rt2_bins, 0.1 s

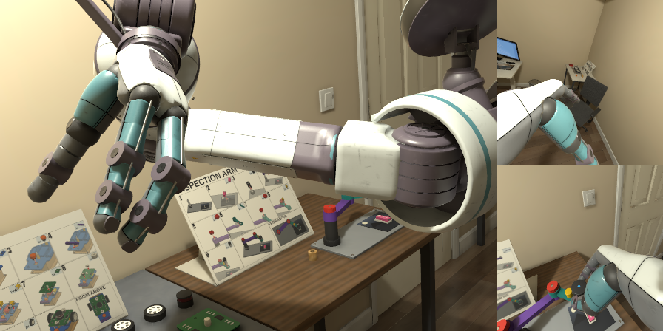R 641 -343 187, 33 56 -76, 85 -52 -1, 18, tips 21 31 153, 23 83 155, 9 56 78. L -49 817 583, -8 71 -70, 99 10 0, 119, tips 21 14 152, 30 -130 154, 6 -130 154. Base. Camera -490 946 720, 79 -55 -27, -59 -80 -10

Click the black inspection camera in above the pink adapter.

0 129 127 127 126 127 127 249 128 128 128 128 128 128 128 128 128 128 128 128 128 128 128 0 128 128 128 128 128 128 128 128 128 128 128 128
